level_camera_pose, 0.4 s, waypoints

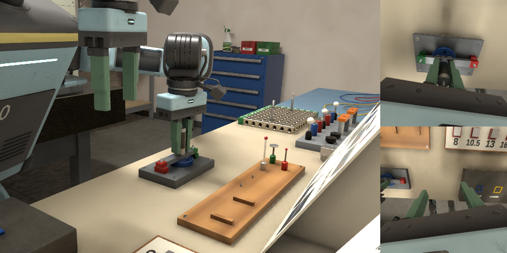R -104 98 513, 0 100 0, -31 0 -95, 70. L -12 251 751, -1 100 1, -67 0 -74, 20. Camera 310, 1 26 96, 100 -4 0
R474525378500600500469500405070 L497563438499600501433500426020

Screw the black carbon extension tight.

L497563438499600500410500456016
